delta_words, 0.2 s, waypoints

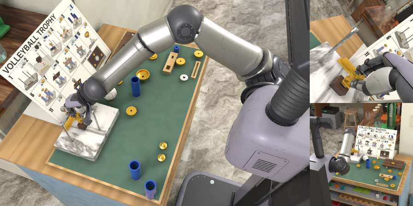R -261 752 463, 0 100 0, -95 0 30, 4, tips 13 32 105, 20 49 105, 6 48 105, -8 36 47. Base. Camera 866, 0 83 56, 100 1 0

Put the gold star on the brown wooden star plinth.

R down 3 close 4t501516494i499492497m499491496r500500500 B500500500
